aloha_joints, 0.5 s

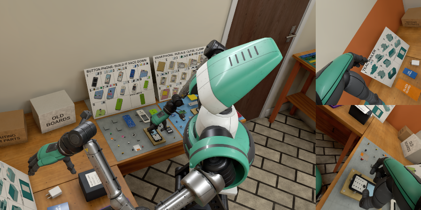R joints 50 102 -112 121 -101 -5 161, 217 -357 874, 1 5 -100, 87 50 3, 27, tips 17 18 107, 16 75 107, 6 44 74, -10 41 66, -21 39 59. L joints 63 41 -23 99 48 -106 25, 530 276 1293, 0 0 -100, -100 0 0, 96, tips 15 12 123, 21 -106 124, 4 -106 125, -13 -107 122, -28 -104 102. Torso joints 407. Base. Camera 237 854 2098, 0 -76 -64, -99 -9 11
[1.101, 0.724, -0.408, 1.736, 0.843, -1.842, 0.431, 1.00, 0.015, 0.012, 0.123, 0.021, -0.106, 0.124, 0.004, -0.106, 0.125, -0.013, -0.107, 0.122, -0.028, -0.104, 0.102, 0.867, 1.780, -1.959, 2.105, -1.765, -0.087, 2.817, 0.28, 0.017, 0.018, 0.107, 0.016, 0.075, 0.107, 0.006, 0.044, 0.074, -0.010, 0.041, 0.066, -0.021, 0.039, 0.059, 0.407, 0.000, 0.000, 0.000]

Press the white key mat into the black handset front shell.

[1.101, 0.724, -0.408, 1.736, 0.844, -1.842, 0.431, 1.00, 0.015, 0.012, 0.123, 0.021, -0.106, 0.124, 0.004, -0.106, 0.125, -0.013, -0.107, 0.122, -0.028, -0.104, 0.102, 0.680, 1.816, -1.807, 2.194, -0.921, -0.207, 2.225, 0.28, 0.017, 0.018, 0.107, 0.016, 0.075, 0.107, 0.006, 0.044, 0.074, -0.010, 0.040, 0.065, -0.021, 0.039, 0.059, 0.407, 0.000, 0.000, 0.000]
